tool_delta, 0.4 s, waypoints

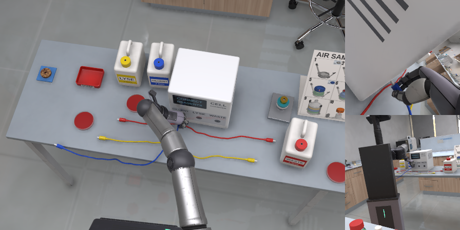R -61 1614 717, 11 99 8, 99 -10 -11, 10, tips 14 26 105, 17 49 106, 3 48 105, -11 43 102. Base. Camera 2538, -5 91 42, 100 6 0

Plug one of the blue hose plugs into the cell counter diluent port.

R511501501500501499490t500518494i500487495m501494497r501498500
